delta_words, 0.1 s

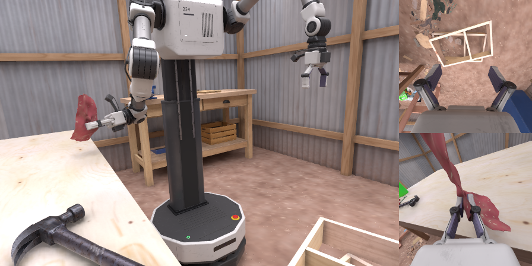R -420 147 874, -63 7 -78, -74 28 62, 7. L 444 55 943, 0 100 0, 86 0 51, 96. Camera 1035, -1 22 98, 100 6 0

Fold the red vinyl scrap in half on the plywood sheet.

R right 3 up 1 near 3 tipnear 11 cw 5 tipright 12 open 1 L right 0
